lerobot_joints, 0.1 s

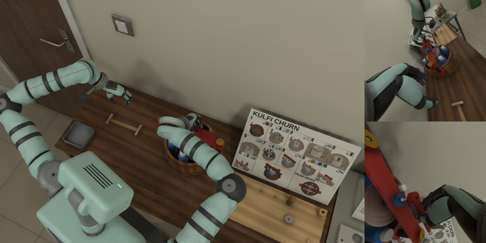R joints 110 34 -80 96 92 -109 98, 557 0 245, 19 -36 -91, 96 28 9, 13, tips 13 27 104, 17 52 106, 4 52 106. L joints 100 103 -76 112 146 -72 -6, 451 300 293, 0 0 -100, -58 82 0, 42, tips 13 -12 104, 18 -67 105, 3 -66 105. Torso joints 212. Base. Camera 64 -359 1352, 38 33 -86, 61 -79 -4
{"right_j1.pos": 110.4, "right_j2.pos": 33.9, "right_j3.pos": -79.9, "right_j4.pos": 95.8, "right_j5.pos": 91.7, "right_j6.pos": -108.6, "right_j7.pos": 98.4, "right_grip.pos": 16, "right_thumb_x.pos": 13.2, "right_thumb_y.pos": 26.9, "right_thumb_z.pos": 103.9, "right_index_x.pos": 17.5, "right_index_y.pos": 52.0, "right_index_z.pos": 105.6, "right_middle_x.pos": 4.1, "right_middle_y.pos": 52.4, "right_middle_z.pos": 105.5, "left_j1.pos": 100.1, "left_j2.pos": 102.7, "left_j3.pos": -76.3, "left_j4.pos": 111.7, "left_j5.pos": 145.8, "left_j6.pos": -71.9, "left_j7.pos": -6.0, "left_grip.pos": 52, "left_thumb_x.pos": 12.6, "left_thumb_y.pos": -12.1, "left_thumb_z.pos": 104.4, "left_index_x.pos": 17.6, "left_index_y.pos": -66.5, "left_index_z.pos": 105.4, "left_middle_x.pos": 3.0, "left_middle_y.pos": -66.2, "left_middle_z.pos": 105.2, "t1.pos": 212.2, "forward.pos": 0.0, "left.pos": 0.0, "turn_left.pos": 0.0}

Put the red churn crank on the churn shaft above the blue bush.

{"right_j1.pos": 109.7, "right_j2.pos": 34.1, "right_j3.pos": -79.8, "right_j4.pos": 96.2, "right_j5.pos": 90.9, "right_j6.pos": -107.8, "right_j7.pos": 98.1, "right_grip.pos": 1, "right_thumb_x.pos": 15.0, "right_thumb_y.pos": 44.8, "right_thumb_z.pos": 97.1, "right_index_x.pos": 16.7, "right_index_y.pos": 39.0, "right_index_z.pos": 100.6, "right_middle_x.pos": 4.2, "right_middle_y.pos": 45.6, "right_middle_z.pos": 102.7, "left_j1.pos": 100.1, "left_j2.pos": 102.7, "left_j3.pos": -76.3, "left_j4.pos": 111.8, "left_j5.pos": 145.8, "left_j6.pos": -71.9, "left_j7.pos": -6.0, "left_grip.pos": 51, "left_thumb_x.pos": 12.5, "left_thumb_y.pos": -11.4, "left_thumb_z.pos": 104.3, "left_index_x.pos": 17.1, "left_index_y.pos": -66.5, "left_index_z.pos": 105.4, "left_middle_x.pos": 3.1, "left_middle_y.pos": -66.0, "left_middle_z.pos": 104.7, "t1.pos": 212.2, "forward.pos": 0.0, "left.pos": 0.0, "turn_left.pos": 0.0}
